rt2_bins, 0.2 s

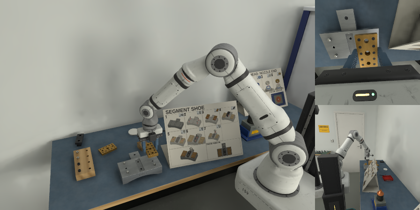R 400 -432 122, 0 -1 -100, -99 13 0, 50. Base. Camera 765 304 806, -43 -77 -47, -87 49 0

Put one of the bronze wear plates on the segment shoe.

0 128 129 112 128 128 128 163 128 128 128
